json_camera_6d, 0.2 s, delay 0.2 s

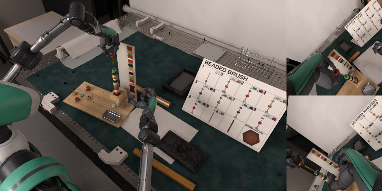R -27 -16 893, -66 -54 53, 75 -47 45, 28, tips 16 17 107, 16 77 108, 6 44 74, -10 40 66, -22 39 60. L -136 -184 904, 1 69 72, -75 48 -45, 11, tips 15 -29 124, 15 -66 125, 7 -45 63, -10 -42 56, -22 -41 51. Base. Camera 1706, -1 -70 -72
{"right": {"position": [-0.027, -0.016, 0.893], "rotation": [-0.005, -0.695, -0.719, 0.754, -0.475, 0.453], "gripper": 0.028, "thumb": [0.016, 0.017, 0.107], "index": [0.016, 0.077, 0.108], "middle": [0.006, 0.044, 0.074], "ring": [-0.010, 0.040, 0.066], "little": [-0.022, 0.039, 0.060]}, "left": {"position": [-0.136, -0.184, 0.904], "rotation": [0.659, 0.538, -0.526, -0.752, 0.480, -0.451], "gripper": 0.011, "thumb": [0.015, -0.029, 0.124], "index": [0.015, -0.066, 0.125], "middle": [0.007, -0.045, 0.063], "ring": [-0.010, -0.042, 0.056], "little": [-0.022, -0.041, 0.051]}, "base": [0.000, 0.000, 0.000]}

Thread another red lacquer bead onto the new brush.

{"right": {"position": [-0.027, -0.016, 0.893], "rotation": [-0.005, -0.695, -0.719, 0.754, -0.475, 0.453], "gripper": 0.028, "thumb": [0.016, 0.017, 0.107], "index": [0.017, 0.077, 0.108], "middle": [0.007, 0.044, 0.074], "ring": [-0.010, 0.040, 0.066], "little": [-0.021, 0.039, 0.060]}, "left": {"position": [-0.135, -0.179, 0.908], "rotation": [0.659, 0.539, -0.526, -0.752, 0.480, -0.451], "gripper": 0.000, "thumb": [0.015, -0.040, 0.121], "index": [0.016, -0.056, 0.122], "middle": [0.007, -0.045, 0.063], "ring": [-0.010, -0.042, 0.056], "little": [-0.021, -0.040, 0.051]}, "base": [0.000, 0.000, 0.000]}
